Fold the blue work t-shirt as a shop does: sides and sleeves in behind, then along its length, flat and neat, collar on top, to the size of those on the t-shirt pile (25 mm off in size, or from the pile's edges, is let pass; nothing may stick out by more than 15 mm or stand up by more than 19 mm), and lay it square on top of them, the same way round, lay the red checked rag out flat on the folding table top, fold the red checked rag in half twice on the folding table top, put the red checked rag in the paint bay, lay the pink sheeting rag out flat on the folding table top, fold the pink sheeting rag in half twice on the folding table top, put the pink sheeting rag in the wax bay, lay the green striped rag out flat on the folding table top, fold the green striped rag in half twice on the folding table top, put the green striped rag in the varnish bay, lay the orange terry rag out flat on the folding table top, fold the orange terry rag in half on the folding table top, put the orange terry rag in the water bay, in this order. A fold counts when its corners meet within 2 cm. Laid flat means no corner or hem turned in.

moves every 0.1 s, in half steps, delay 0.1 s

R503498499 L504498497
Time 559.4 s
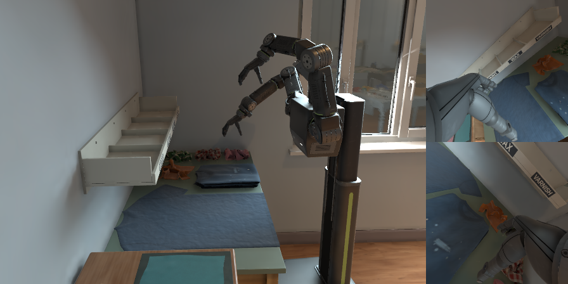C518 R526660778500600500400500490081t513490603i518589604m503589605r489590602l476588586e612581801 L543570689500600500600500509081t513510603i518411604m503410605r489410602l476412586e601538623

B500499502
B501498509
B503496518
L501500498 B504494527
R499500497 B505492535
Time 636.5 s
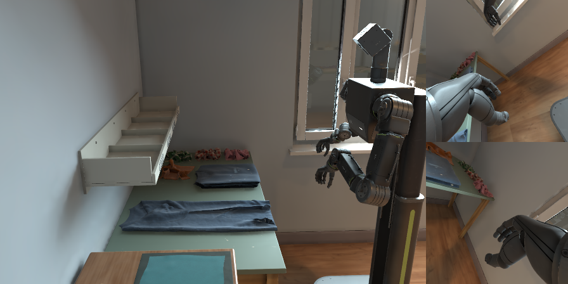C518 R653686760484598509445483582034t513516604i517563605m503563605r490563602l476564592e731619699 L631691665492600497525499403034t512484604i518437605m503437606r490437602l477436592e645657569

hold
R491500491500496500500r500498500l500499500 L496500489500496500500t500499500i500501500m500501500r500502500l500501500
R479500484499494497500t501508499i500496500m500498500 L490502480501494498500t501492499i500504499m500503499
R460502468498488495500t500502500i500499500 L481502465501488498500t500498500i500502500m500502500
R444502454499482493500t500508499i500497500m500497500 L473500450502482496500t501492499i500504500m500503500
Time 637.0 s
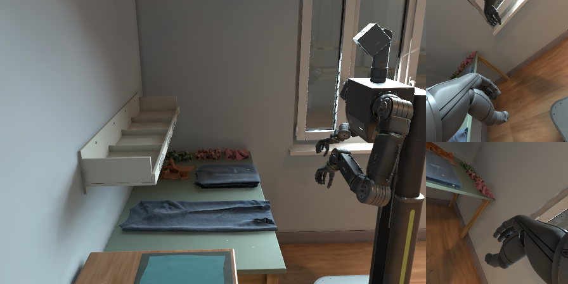C518 R651686758485599509442484580029t513520604i517561605m503561605r490561602l477563592e731620699 L630691662492600497528500404028t513480604i518440605m503439605r490439602l477437592e646656567

R427506439497476492500t501517495i500491498m500494498 L460498435502476496500t500502500i500499500m500500501
R414508429496472489500t500498501i500500501m501500500 L452498427503472495500i500499500m500499500
R406508423496470489500i500502501 L445500424503470495500m500499500
R402508421496468489500m500503501 L442502422502470496500
R405508420496468489500 L442504422502470496500
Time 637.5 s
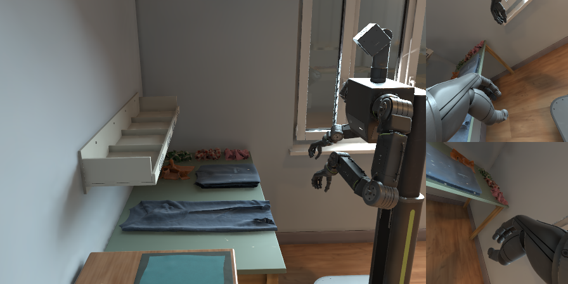C518 R636688745490599505429490569026t513521604i517560606m504560605r490561602l477563592e724629705 L622691649496600498544500410030t513481604i518439605m503439605r490439602l477437592e648652554

R407508419496468489500 L442506425502470496500
R411510417496470489500 L443508427502470496500
R412510415497470492500e433554535 L442508431503470499500
R413510413496470494500 L440508435501470498500
R413508413498470495500 L439506436501470498500
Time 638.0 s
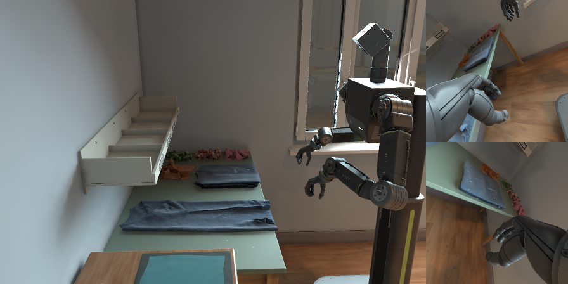C518 R615690726497600501414497550030t513518605i517560606m503560605r490561602l477563592e711640712 L609692633499600499563500423030t513482604i518439605m503439606r490439602l477437592e650647544

R416510410498470495500 L439506441501470498500
R419512409497470496500 L440508443501470498500
R421510408499470497500 L440508448500470500500
R421508408498470499500 L439508452500470500500e492492489
R421510408498470499500 L438506458499470502500e489494495
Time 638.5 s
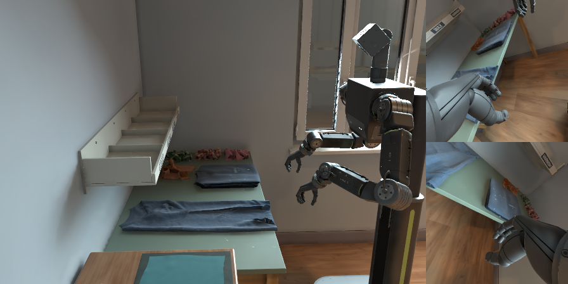C518 R598693707500600501405500531030t513518605i517560606m503560605r490561602l477563592e695651712 L596694621501600500578499438030t513482604i518439605m503439606r490439602l477437592e650645540

R422512406498470499500 L437508460499470502500e488498501
R421514404497470501500 L436510461499472502500
R424512403499470502500 L435512463500472500500
R425512401499470502500 L437510464500472500500
R427514400499472502500 L436510466500470500500
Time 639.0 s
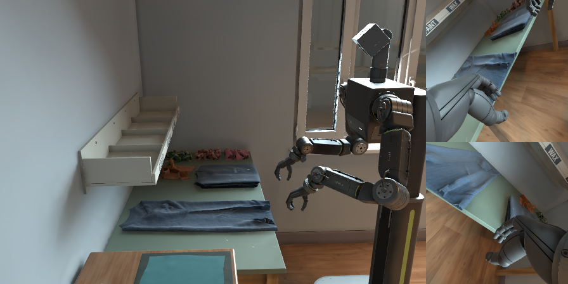C518 R582696688501600501401501510030t513518605i517560606m503560605r490561602l477563592e677658708 L583696613501600500590499455030t513482604i518439605m503439606r490439602l477437592e647645541

R428514398497472501500e407512481 L437512469499470502500
R428512398497472501500e403506490 L437514470499470502500
R430512399497470501500e399502488 L436516472499472502500
R432512400497472501500e398496492 L435516474499472502500
R439510408497474501500e404490493 L441516479499474502500
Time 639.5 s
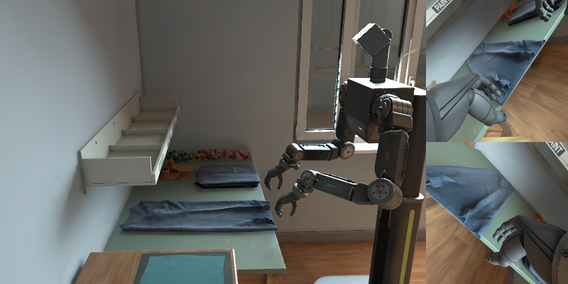C518 R567699667501600501401501490030t513518605i517560606m503560605r490561602l477563592e657659704 L569699606501600500597499475030t513482604i518439605m503439606r490439602l477437592e644647546

R449508419497478501500e411484501 L449512485499476502500
R464506439497482501500e433486497 L462508491499482502500
R478506457497486501500e454490494 L473506496500488500500
R488504474 L484502497500492500500
L494500499
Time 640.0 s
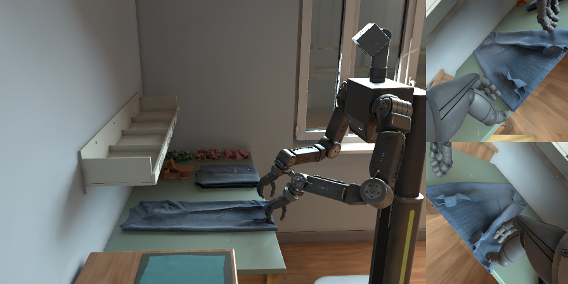C518 R560700654500600501403500477030t513518605i517560606m503560605r490561602l477563592e644657703 L561702604501600500599499487030t513482604i518439605m503439606r490439602l477437592e640648551

hold
R503498499500500500500
hold
hold
R502500501
hold
hold
L504498502
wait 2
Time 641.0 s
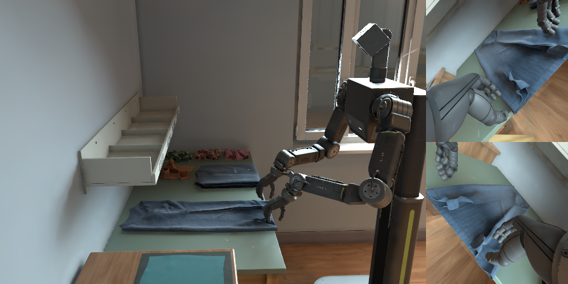C518 R559701654500600500403500477030t513518605i517560606m503560605r490561602l477563592e643657702 L561701604501600500599499488030t513482604i518439605m503439606r490439602l477437592e640648551

hold
R500502504t500499500i500501500m500501500r500501500 L501502503t500501501i500499501m500499500r500499500
R498508508500502500500 L497504505i500499501
R495514515500506500500m500501500 L493510510499498502500i500499500
R493520521500508500500 L490516513499496502500
R489528528500510500500 L483524517500494500500
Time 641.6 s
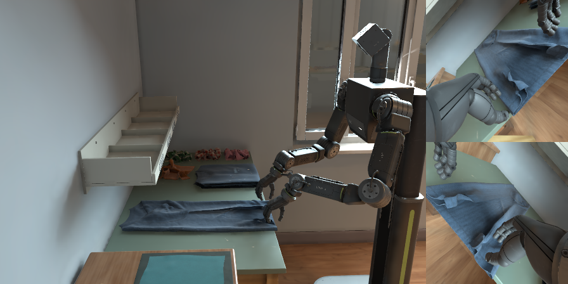C518 R558703655501600500402501479031t513518605i518561606m503561605r490562602l477563592e643657703 L560703605500600500599500489032t513483605i518438605m503438606r490438602l477437592e640649553

R487532533500512500500 L480528519500494500500
R487532533499512502500 L480528519
R488526530499512502500 L485526517499496502500
R492520523 L489520515499496502500
R495514515500506500500 L493512510
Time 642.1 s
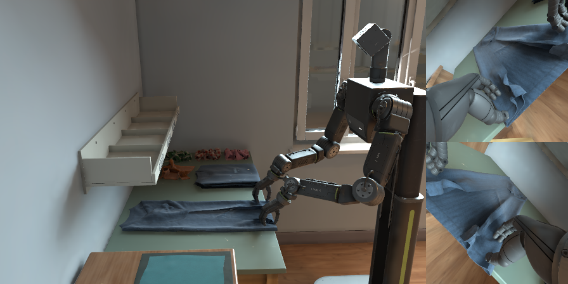C518 R556709662500600500401500487031t513518605i518561606m503561605r490562602l477563592e643657703 L556709609500600499600500492032t513483605i518438605m503438606r490438602l477437592e637651560

R497508507 L497506507
R498504504
L500500500
hold
hold
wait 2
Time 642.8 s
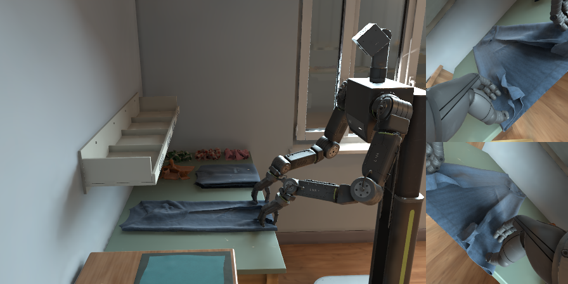C518 R555710663500600500401500488031t513518605i518561606m503561605r490562602l477563592e643657702 L555710609500600499600500493032t513483605i518438605m503438606r490438602l477437592e637651561

R505498503
hold
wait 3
R502500501 L502500501
R502504501 L502502501
R502506501 L502504501
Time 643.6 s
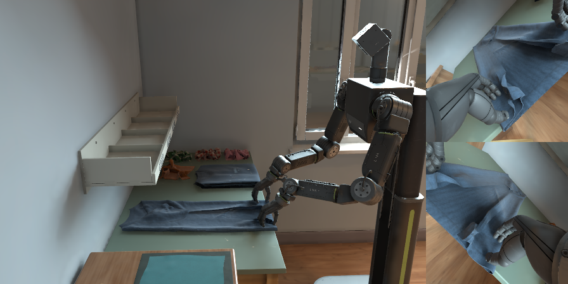C518 R555710663500600500401500488031t513518605i518561606m503561605r490562602l477563592e643657703 L555710609500600499600500493032t513483605i518438605m503438606r490438602l477437592e637651561

R503506499 L502506501
R503506499 L502506501
R503506499 L502506501
R502506501 L502506501
R500506500 L503506499
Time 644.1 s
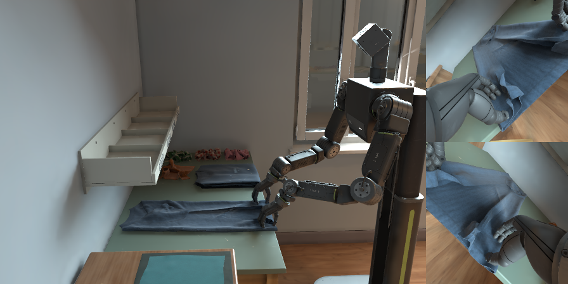C518 R555712663500600500401500488031t513518605i517561606m503561605r490562602l477563592e643657702 L555712610500600499600500493032t513483605i518438605m503438606r490438602l477437592e637651562

R500506500t500499500 L503508499
R502506501 L503508499
L502506501
hold
Ri500501500 Li500501500
Rm500501501 Lt500501499
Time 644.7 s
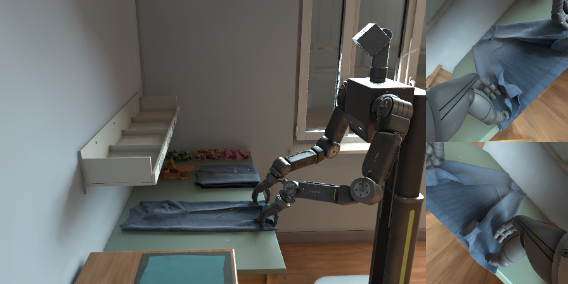C518 R555712663500600500401500488032t513517605i517561605m503561605r490562602l477563592e643657702 L555712610500600499600500493033t513483604i518438605m503438605r490438602l477437592e637652562

hold
Rt500499499
Rt500503500i500497500m500498500r500498500l500497500 Lt500498500i500503500m500503500r500503500l500502500
R500504500t500505500i500495500m500495500r500495500l500495500 L500504500t500496501i500505500m500505500r500505500l500504500
Rt500504500i500495500m500495500 Li500505500m500505500
R498504499t500505500i500494500m500495500r500496500l500495500 L498504499t500495500i500505500m500505500r500505500l500504500
R498504499t500505500i500494500m500495500r500496500l500495500 L498504499t500493500i500505500m500505500r500505500l500505500
R497504501i500494500m500495500r500496500l500494500 L496504498i500506500m500505500r500505500l500506500
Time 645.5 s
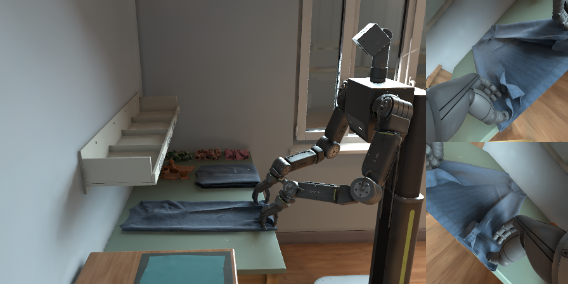C518 R555712663500600500401500488022t512521605i517556606m503555605r490556602l477557592e643657702 L555712610500600499600500493026t512483605i518444606m503444605r490445602l476442592e636652562

R497506501t500505500i500493500m500495500r500496500l500494500 Lt501497500i500506500m500505500r500505500l501506500
Rt500506500i500493500m500494500r500496500l500494500 L498506499t501498499i500506500m500506500r500505500l501506500
Rt500506500i500492500m500494500r500495500l500494500 Li500507500m500506500r500505500l500506500
Rt501507499i500491499m500494499l500494500 L501504498i500507499m500506499r500505500l500506500
Rt501508499i500490498m500494499r500495500l500494500 Li500508499m500506499r500505500l500506499
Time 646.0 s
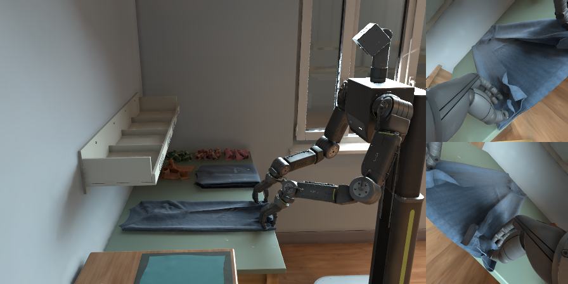C518 R554712663500600500401500488010t512526605i518548607m503548606r490550602l476547592e642657702 L554712610500600500600500493018t512482605i518451606m503452606r490452602l477452592e636651563

R504504500t501508499i500490497m500494499r500495500l500494500 Li500508499m500506500r500505500l500506499
R504504500i500496499m500495500r500495500l501494500 L503504499m500505500r500505500l500506500
Rt501507499m500496500r500495500 L503506499i500507498m500505500r500505500l500505500
Rt501507499m500495500r500495500 Lt500496500i500504499r500505500
R502506501t501507500r500495500 L503504499t501482496i499507497m501504498
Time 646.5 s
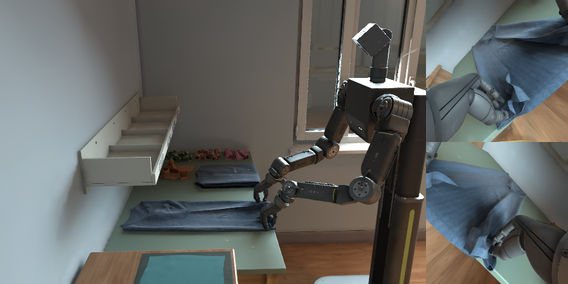C518 R554712663500600500401500488000t512531605i518543606m503542606r489543602l477540592e642657702 L554712610500600499600500493010t512482605i518460605m503458606r490459603l476460592e636651563

Rt502515495i499491497m501496498r500495500 Lt503469490i498513494m501507496
R502506501t504528487i498484493m501492496r500497500 Lt505463483i497517490m501510494
Rt506538477i497478488m502488493 L501504498
Rt506538478 Lt504467484i497518490m501509496
hold
